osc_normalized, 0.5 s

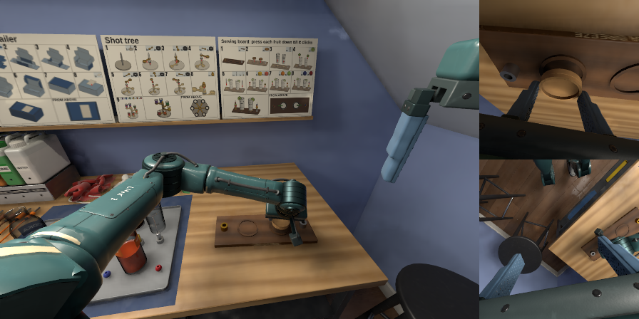R 337 -101 406, 0 0 -100, 0 100 0, 110. L 557 100 54, 47 16 -87, -31 95 0, 57. Base. Head 26 29. Camera 111 39 511, 79 38 -48, 43 -90 0

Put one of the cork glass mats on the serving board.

[0.000, 0.000, 0.000, 0.000, 0.000, 0.000, -1.00, -0.001, -0.006, -0.060, -0.001, 0.009, 0.002, 0.15, 0.000, 0.000, 0.000, 0.000, 0.000]
